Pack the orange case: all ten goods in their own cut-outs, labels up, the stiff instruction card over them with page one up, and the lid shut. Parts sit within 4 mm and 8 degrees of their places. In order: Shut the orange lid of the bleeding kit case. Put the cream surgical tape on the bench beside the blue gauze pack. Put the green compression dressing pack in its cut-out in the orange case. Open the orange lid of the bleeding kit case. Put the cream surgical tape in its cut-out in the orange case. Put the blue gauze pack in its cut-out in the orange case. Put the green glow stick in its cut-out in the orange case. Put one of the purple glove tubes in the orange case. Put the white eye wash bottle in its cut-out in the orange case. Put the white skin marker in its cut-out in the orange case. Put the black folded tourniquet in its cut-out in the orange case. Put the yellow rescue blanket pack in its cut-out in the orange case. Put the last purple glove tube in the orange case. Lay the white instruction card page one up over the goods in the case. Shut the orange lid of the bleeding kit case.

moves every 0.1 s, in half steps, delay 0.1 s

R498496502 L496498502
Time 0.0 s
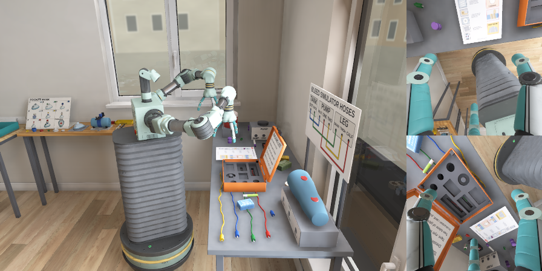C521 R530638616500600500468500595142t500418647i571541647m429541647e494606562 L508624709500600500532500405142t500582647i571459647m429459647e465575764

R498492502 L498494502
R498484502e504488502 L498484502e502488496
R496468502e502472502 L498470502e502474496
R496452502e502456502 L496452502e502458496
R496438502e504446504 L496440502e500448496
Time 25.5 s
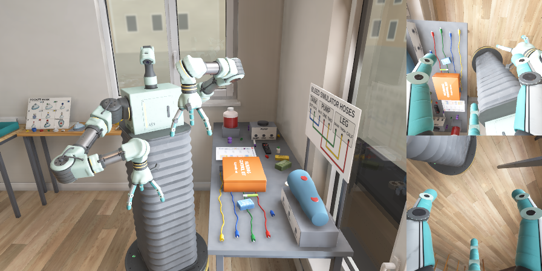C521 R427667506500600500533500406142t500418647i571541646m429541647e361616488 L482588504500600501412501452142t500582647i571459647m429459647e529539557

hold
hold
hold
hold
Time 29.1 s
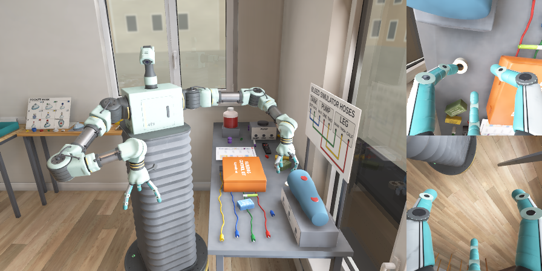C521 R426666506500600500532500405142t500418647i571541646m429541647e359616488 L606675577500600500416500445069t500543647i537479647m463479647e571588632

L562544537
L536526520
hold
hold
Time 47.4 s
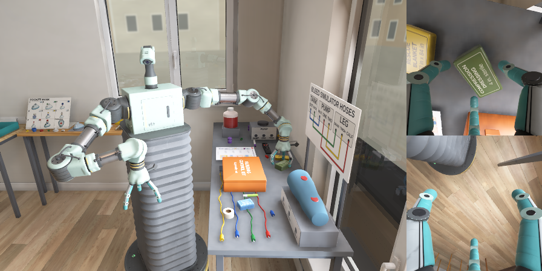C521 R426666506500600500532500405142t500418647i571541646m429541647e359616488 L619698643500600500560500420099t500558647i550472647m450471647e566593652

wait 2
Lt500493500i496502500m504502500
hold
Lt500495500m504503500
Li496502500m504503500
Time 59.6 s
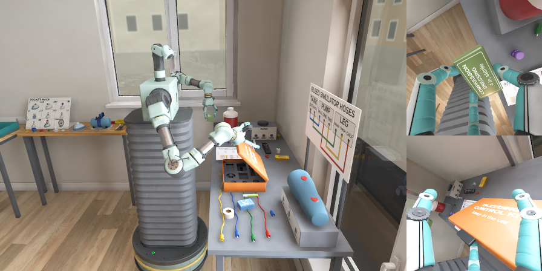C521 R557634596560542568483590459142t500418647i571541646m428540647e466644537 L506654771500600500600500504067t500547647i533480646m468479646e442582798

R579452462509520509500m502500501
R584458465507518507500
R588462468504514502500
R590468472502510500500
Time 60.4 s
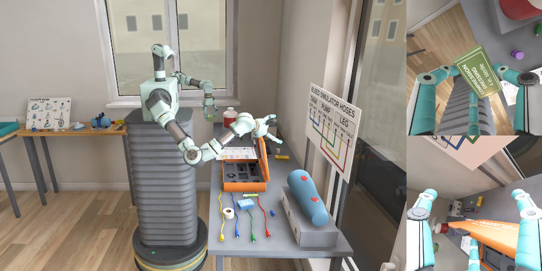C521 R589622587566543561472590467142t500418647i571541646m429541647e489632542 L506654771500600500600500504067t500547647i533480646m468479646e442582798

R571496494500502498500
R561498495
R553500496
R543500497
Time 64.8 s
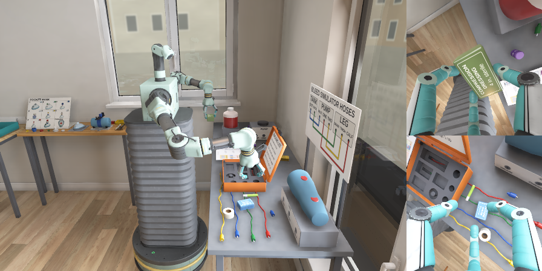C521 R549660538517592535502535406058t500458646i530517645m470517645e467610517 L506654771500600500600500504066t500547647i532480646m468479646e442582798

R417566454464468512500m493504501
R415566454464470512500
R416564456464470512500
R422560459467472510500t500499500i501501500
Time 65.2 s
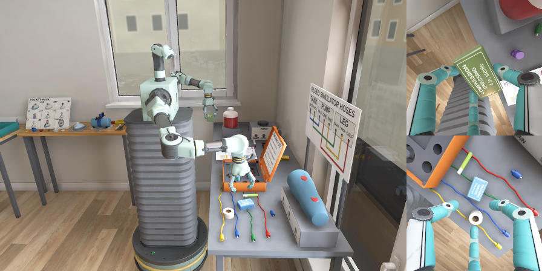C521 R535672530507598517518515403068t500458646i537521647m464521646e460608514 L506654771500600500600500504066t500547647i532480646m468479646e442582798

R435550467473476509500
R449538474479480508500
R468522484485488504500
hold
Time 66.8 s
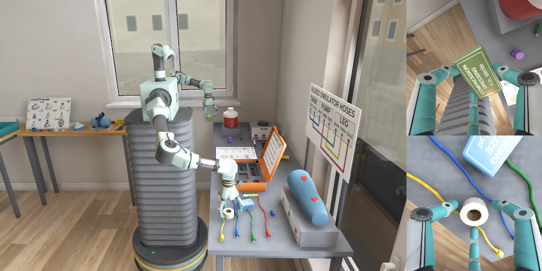C521 R523700523500600500532500405069t500457646i537522647m463521646e457616516 L506654771500600500600500504066t500547647i532480646m468479646e442582798

R498498502
hold
Rt500505500i496497500m504498500
hold
Rt500505500i496497500m504498500
Rt500505500i495498500m504498500
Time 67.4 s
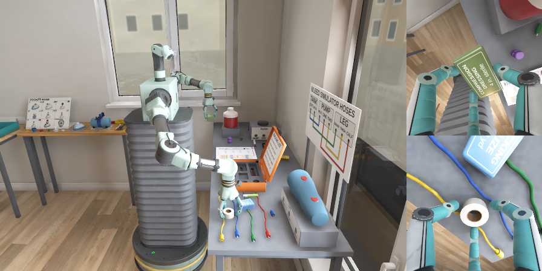C521 R523700523500600499532500405061t500462647i534519647m466519646e457616516 L506654771500600500600500504066t500547647i532480646m468479646e442582798

Rt500505500i495498500m504498500
Rt500505500i495498500m504498500
Rt500505500i496497500m504498500
Rt500505500i496497500m504498500
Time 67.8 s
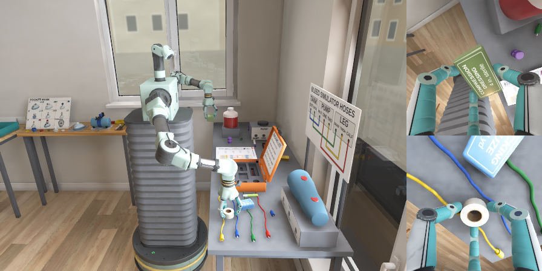C521 R523700523500600500532500405052t500467647i529517647m470517646e457616516 L506654771500600500600500504066t500547647i532480646m468479646e442582798

Rt500499500i500499500m504498500
Rt500499500m504498500
Rt500504499i495497498m503498499
Rt500508498i490495497m507496498
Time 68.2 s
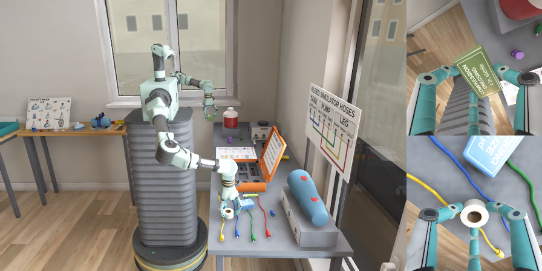C521 R523700523500600500532500405048t500468647i529516647m473516647e457616516 L506654771500600500600500504066t500547647i532480646m468479646e442582798

Rt500509498i489494497m508495497
Ri490494497m509495497
hold
hold
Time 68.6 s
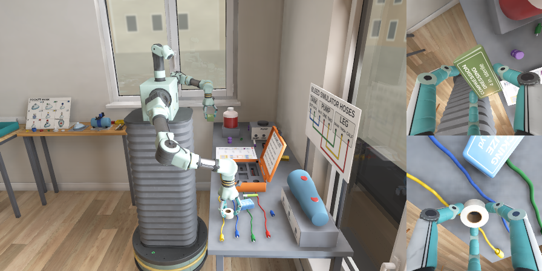C521 R523700523500600500532500405046t500470647i527516647m473515646e457616516 L506654771500600500600500504066t500547647i532480646m468479646e442582798

hold
hold
R500498500
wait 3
R499476508
R502456520
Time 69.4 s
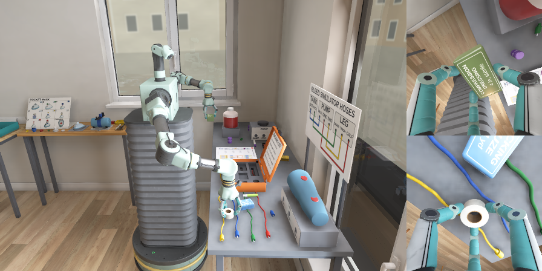C521 R523700523500600500532500405046t500470647i527516647m473515646e457616516 L506654771500600500600500504066t500547647i532480646m468479646e442582798

R508440551
R513440584e516498504
R516442608
R519444621502502500500
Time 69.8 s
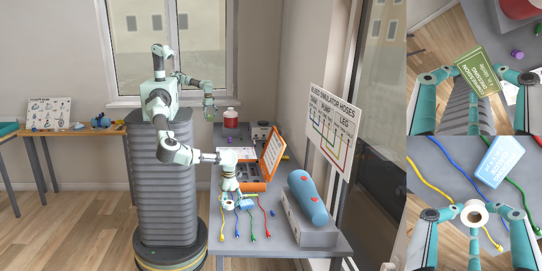C521 R525689537500600499532499405046t500470647i527516647m473515646e459615516 L506654771500600500600500504066t500547647i532480646m468479646e442582798

R519446623
R519448623
R518450625
R520454627i491494497m509496497
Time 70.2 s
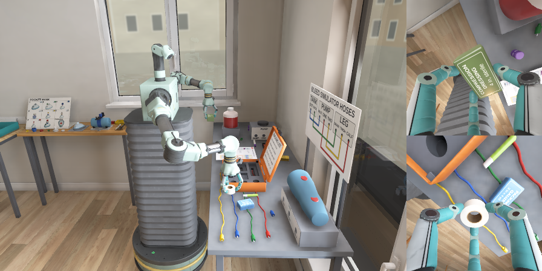C521 R528682555500600500531500405046t500470647i527516647m473515646e467617519 L506654771500600500600500504066t500547647i532480646m468479646e442582798

R520468631500502500500
R519482633
R517498633e590514560
R518508631e591506565
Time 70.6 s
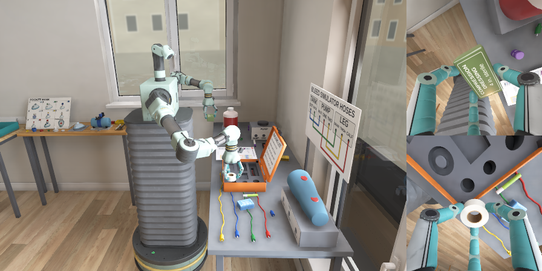C521 R531679577500600500530500405046t500470647i527516647m474516646e481620528 L506654771500600500600500504066t500547647i532480646m468479646e442582798

R516516625e587502566
R513522616e579504567
R508528587e556510557
R504532557
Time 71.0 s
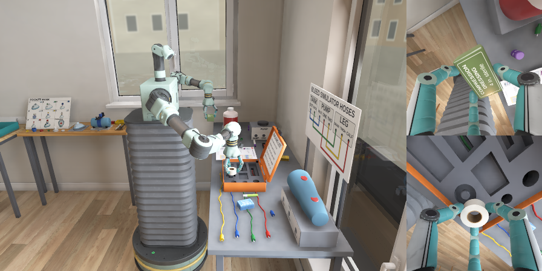C521 R534683598500600499530500405046t500470647i527516647m474516646e494621539 L506655771500600500600500504066t500547647i532480646m468479646e442582798

R499524526
hold
hold
hold
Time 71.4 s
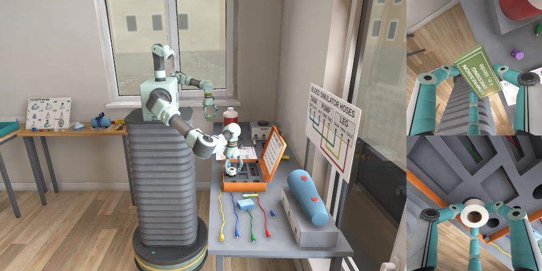C521 R534686601500600500530500405046t500470647i527516647m474516646e496623542 L506654771500600500600500504066t500547647i532480646m468479646e442582798

hold
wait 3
R498498496
hold
hold
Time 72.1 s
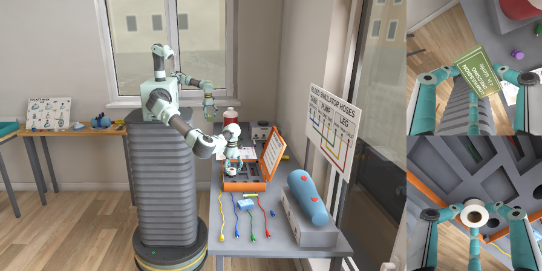C521 R534686600500600500530500405046t500470647i527516647m474516646e496623541 L506655771500600500600500504066t500547647i532480646m468479646e442582798

hold
hold
R492498499
R488498501e502494498
R488502503e504492498
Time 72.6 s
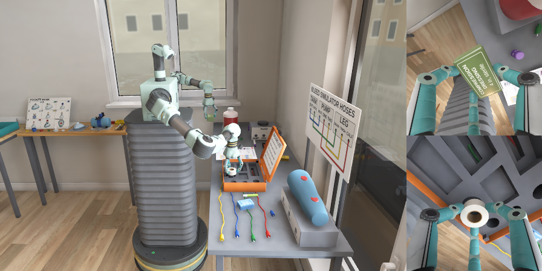C521 R534686600500600500530500405046t500470647i527516647m474516646e495623541 L506655771500600500600500504066t500547647i532480646m468479646e442582798

R492506501e506492501
R496510502e504496500
R498512500
R498512498
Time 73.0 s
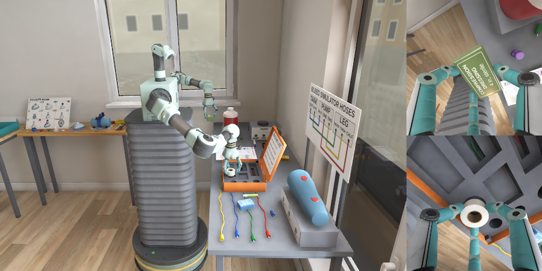C521 R533687601500600500530500405046t500470647i527516647m474516646e496622541 L506655771500600500600500504066t500547647i532480646m468479646e442582798

R498512498
R496512498i491495497m510497497
R498512498
R498512498
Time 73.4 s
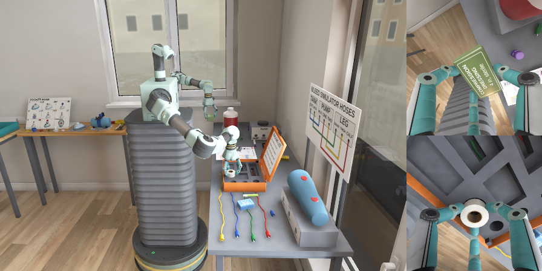C521 R533690601500600500530500405046t500470647i527516647m474516646e496623541 L506654771500600500600500504066t500547647i532480646m468479646e442582798

R498510498
hold
hold
hold
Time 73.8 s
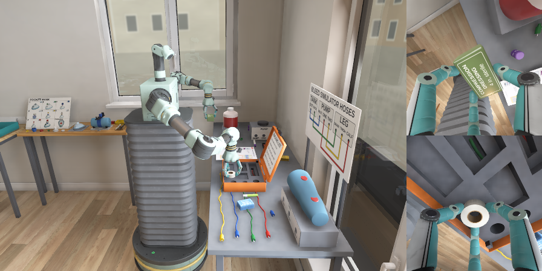C521 R533691601500600500530500405046t500470647i528516647m474516646e495623542 L506654771500600500600500504066t500547647i532480646m468479646e442582798

Rm508495497
Rt500503499i496498499m504498499
Rt500499500i501500500m500501500
Rt500498500i501501500m499501500
Rt500497500i502501500m498502500
Rt500496500i503502500m497502500
hold
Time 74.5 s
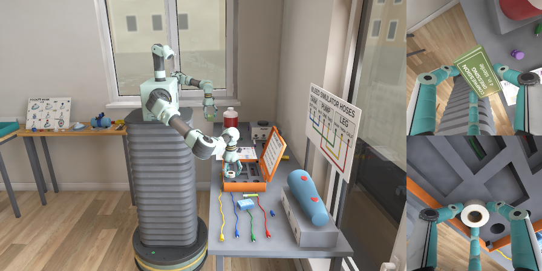C521 R533691601500600500530500405052t500467647i530517647m472518646e495623542 L506654771500600500600500504066t500547647i532480646m468479646e442582798

Ri501501500m498500500
Rt500499500m498499500
hold
R498496500
R498488498
R498480498
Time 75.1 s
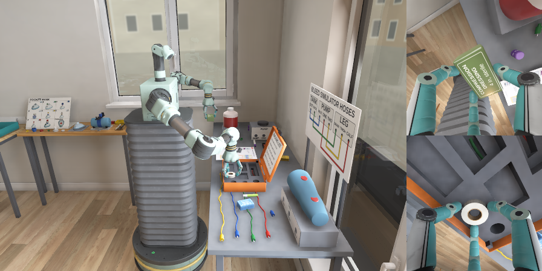C521 R533691601500600500530500405056t500464647i531519647m469518647e495623542 L506654771500600500600500504066t500547647i532480646m468479646e442582798

R496462498
R496442500
R500438480
R506450448500502500500
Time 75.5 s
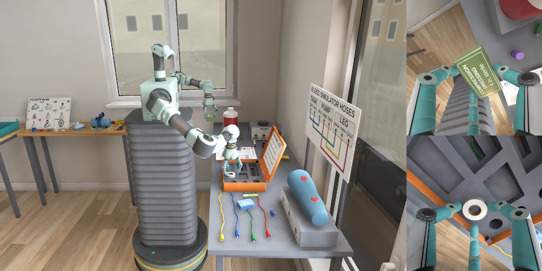C521 R533685601500600500530500405056t500464647i531519647m469518647e496619540 L506654771500600500600500504066t500547647i532480646m468479646e442582798

R516472413
R520488390
R524496378500502500500
R524496372e451478452
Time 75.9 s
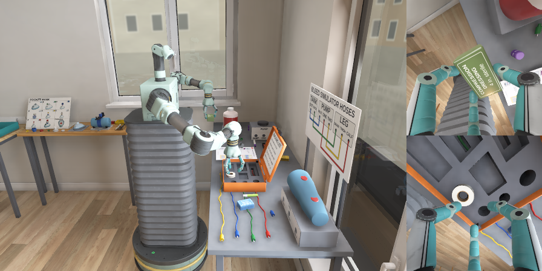C521 R535680587500600500529500404056t500464647i531519647m469518647e490613531 L506654771500600500600500504066t500547647i532480646m468479646e442582798

R527496370500502500500
R527496370500502500500
R527498370
R527500370500502498500
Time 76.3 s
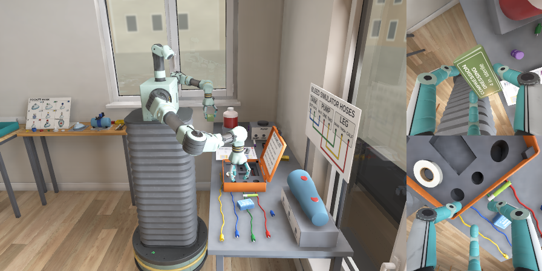C521 R540680566500600500528500404056t500464647i531519647m469518647e483610525 L506654771500600500600500504066t500547647i532480646m468479646e442582798

R526502374500502498500
R523500380
R519498398500502500500
R515498415
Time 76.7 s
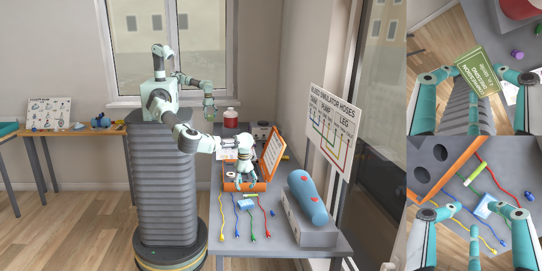C521 R545680545500600500527500404056t500464647i531519647m469518647e480607522 L506654771500600500600500504066t500547647i532480646m468479646e442582798

R508500445
R503500470
hold
hold
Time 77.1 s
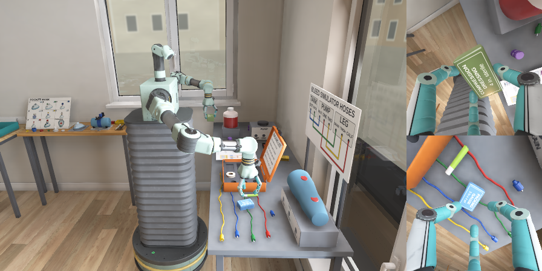C521 R547681536500600500527501404056t500464647i531519647m469518647e480606521 L506654771500600500600500504066t500547647i532480646m468479646e442582798

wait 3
R498498502
hold
R500498502
hold
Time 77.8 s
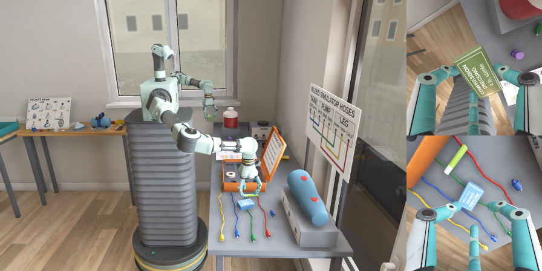C521 R547681536500600500527500404056t500464647i531519647m469518647e480606521 L506654771500600500600500504066t500547647i532480646m468479646e442582798

hold
hold
R498522500t500495500i504502500m496502500
R498546498t500487500i511506500m488507500
R498574498t500480500i518510500m482510500
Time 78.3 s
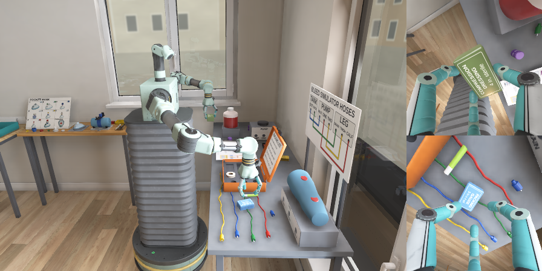C521 R547684536500600500527500404064t500459647i535520647m466520647e480608522 L506654771500600500600500504066t500547647i532480646m468479646e442582798

R500584496
R500578498
R498564498
R496538500
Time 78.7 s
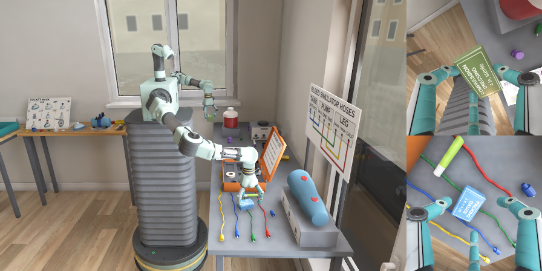C521 R548696536499600500527500404096t500444647i549528647m452528647e482614526 L506654771500600500600500504066t500547647i532480646m468479646e442582798

Rt500499500
R498502500
hold
hold
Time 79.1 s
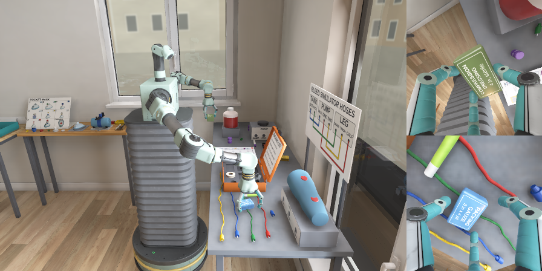C521 R547699536500600500527500404098t500443647i549529647m451528647e482616526 L506654771500600500600500504066t500547647i532480646m468479646e442582798

Rt500510500i494496500m507496500
hold
Rt500510500i494496500
Ri494497500m505497500
Ri495497500m504498500
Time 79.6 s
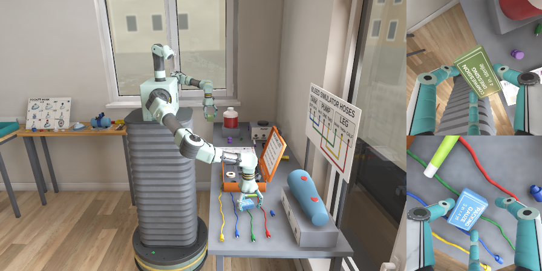C521 R548699536500600500527500404082t500453647i544525647m457524647e482616526 L506654771500600500600500504066t500547647i532480646m468479646e442582798

Ri495497500m504498500
Ri495497501m504498501
Rm504498501
Ri496498500m504498500
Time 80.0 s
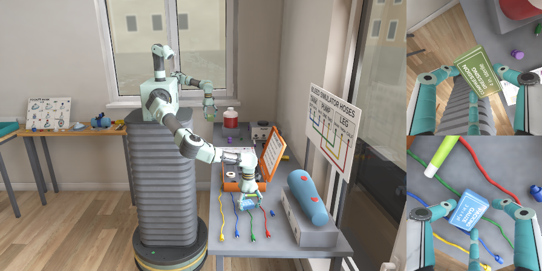C521 R548699536500600500527500404072t500454647i537521648m462522647e482616526 L506654771500600500600500504066t500547647i532480646m468479646e442582798

Ri495497500m505497500
Ri495497500m505497500
Ri495497500
Ri495497500m504498500
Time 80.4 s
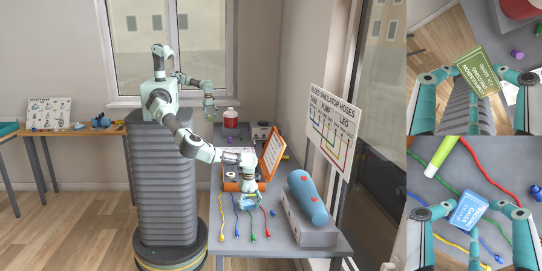C521 R547699536500600500527500404066t500454647i533519648m467519647e482616526 L506654771500600500600500504066t500547647i532480646m468479646e442582798

Rt500501499i495497499m504497500
Rt500501500i499499499m506496499
Rt500501500m506496499
R498498500m506496499
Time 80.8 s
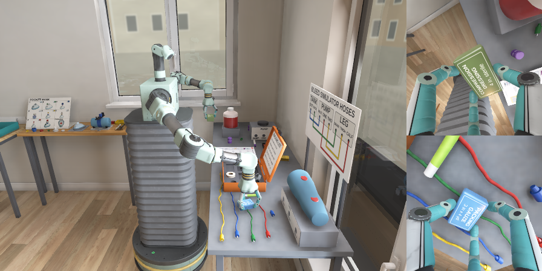C521 R547699536500600500527500404061t500453647i530517647m471517647e482616526 L506654771500600500600500504066t500547647i532480646m468479646e442582798

Rt500501500
Rm505496500
Rt500501500m505496500
Rt500501500
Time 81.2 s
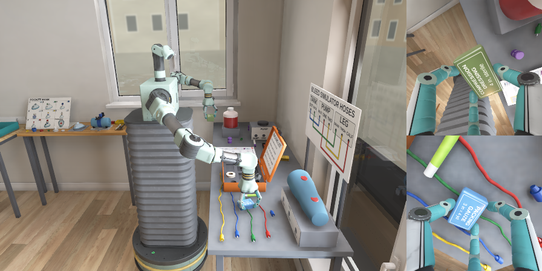C521 R547699536500600500527500404059t500452647i530517647m475516648e482616526 L506654771500600500600500504066t500547647i532480646m468479646e442582798

Rm506495499
Rt500507500i498499501m503497500
Rt500505501m501498501
hold
Ri498499501m501496500
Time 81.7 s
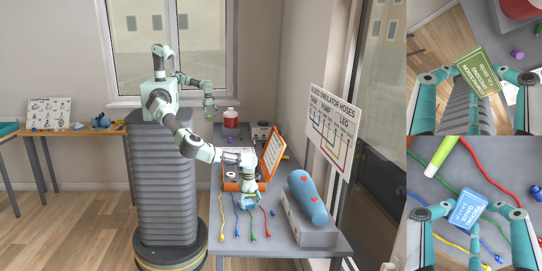C521 R548699536500600500527500404057t500453648i529517648m475517649e482615526 L506654771500600500600500504066t500547647i532480646m468479646e442582798

Rt500503500m502496499
hold
Ri498498501
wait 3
R500478504500498500500
R501456512500492500500
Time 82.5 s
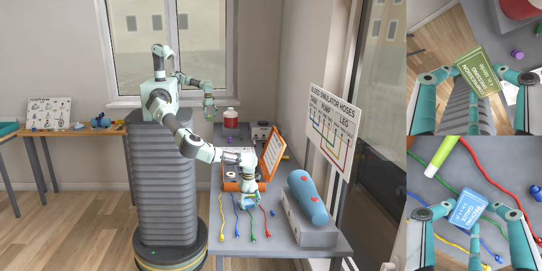C521 R547699536500600500527500404056t500453648i527516649m476516649e482615526 L506654771500600500600500504066t500547647i532480646m468479646e442582798

R503440527500480498500
R503440543500468498500
R506444557500460500500
R507446565500454500500
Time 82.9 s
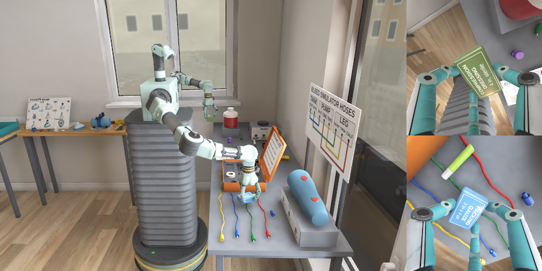C521 R548689543500600500544500410056t500453648i527516649m475516649e482610525 L506654771500600500600500504066t500547647i532480646m468479646e442582798

R510444572500454500500e527484511
R508442575500452500500
R509444580500454500500
R509448580500454500500
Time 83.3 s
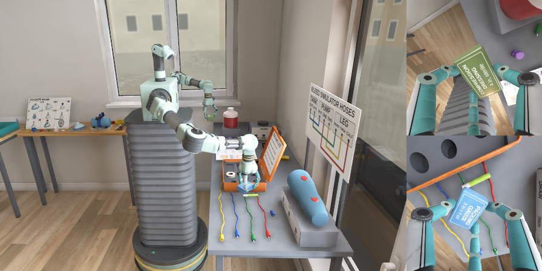C521 R550680556501600500566500425056t500453648i527516649m475516649e486607526 L506654771500600500600500504066t500547647i532480646m468479646e442583798

R509458583500454500500
R508468587500452500500
R506482587500452502500
R506494587500454502500
